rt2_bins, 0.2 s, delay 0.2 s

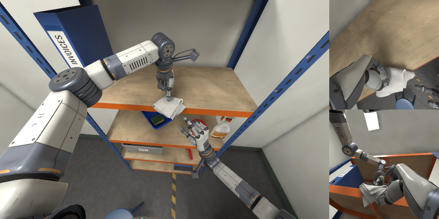R 394 -50 1276, 66 73 18, -15 -11 98, 50, tips 15 2 124, 15 90 126, 6 44 75, -10 40 66, -21 39 60. L 505 19 1327, -40 -5 -91, -92 1 40, 9, tips 15 -30 124, 15 -64 125, 6 -43 74, -9 -40 66, -21 -40 59. Camera 118 7 1665, 67 6 -74, 8 -100 0

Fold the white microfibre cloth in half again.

0 128 128 129 128 131 128 178 129 133 127 129 124 127 128 128 126 128 128 127 128 128 127 136 128 128 128 128 128 226 128 128 128 128 128 128 128 128 128 128 128 128 128 128 128
